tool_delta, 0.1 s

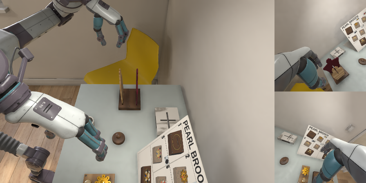R -146 412 209, 0 100 0, 96 0 -29, 119, tips 21 -13 152, 30 130 154, 6 130 155. L -99 398 648, 2 100 0, -99 2 11, 43, tips 22 -26 153, 30 -89 155, 6 -89 154. Camera 710, 2 73 68, 100 -2 0

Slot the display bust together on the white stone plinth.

L516488509501499495497t500499500i500503500m500501500
